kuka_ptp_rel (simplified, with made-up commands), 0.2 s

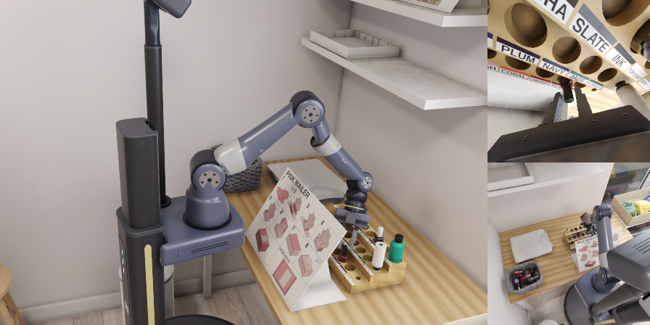R joints 18 60 75 -30 65 138, 463 -238 84, -39 -35 -85, 67 -74 0, 26. Torso joints 534. Base. Camera -482 -1271 1034, 42 80 -44, 89 -45 4

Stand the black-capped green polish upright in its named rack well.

PTP_REL {A1 -0.39, A2 -2.08, A3 -0.13, A4 0.65, A5 2.05, A6 -0.93}
